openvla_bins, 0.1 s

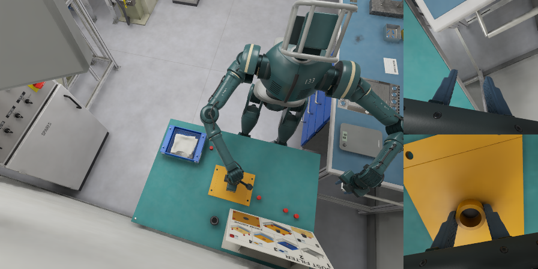R 164 269 1217, 5 40 91, -28 88 -37, 44. L 685 257 1090, 4 40 92, 56 75 -35, 44. Base. Camera 1251, -5 -40 -91

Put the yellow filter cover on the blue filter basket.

128 128 128 128 128 128 12 128 128 128 128 128 128 103 128 128 128
